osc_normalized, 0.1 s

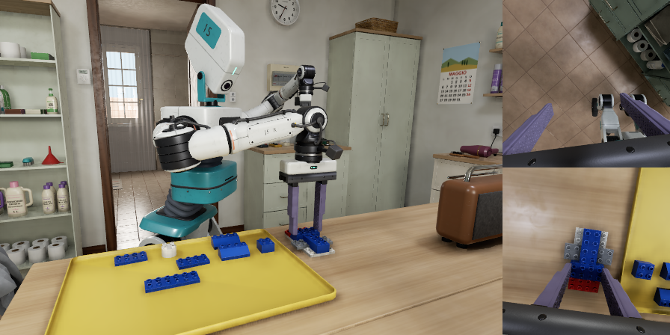R 475 -334 38, 0 0 -100, -78 -63 0, 57. L 368 301 218, 0 -1 -100, 15 -99 1, 128. Base. Camera 570 -1047 315, -31 93 -18, 95 31 1

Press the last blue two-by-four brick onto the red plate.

[0.001, 0.001, 0.004, 0.000, 0.000, 0.000, -0.06, 0.000, 0.000, 0.000, 0.000, 0.000, 0.000, -1.00, 0.000, 0.000, 0.000]
